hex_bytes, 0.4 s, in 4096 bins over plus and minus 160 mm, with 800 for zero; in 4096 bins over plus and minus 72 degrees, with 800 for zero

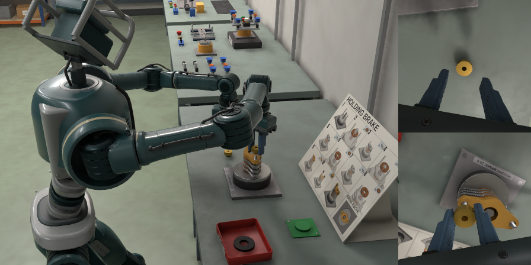R 165 726 1295, 0 100 0, -69 0 73, 28. L 93 809 1523, 0 100 0, -97 0 23, 47. Base. Camera 883, -1 46 89, 100 1 0

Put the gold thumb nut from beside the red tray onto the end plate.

800800800800800800FD07FE801847800800800934800800800
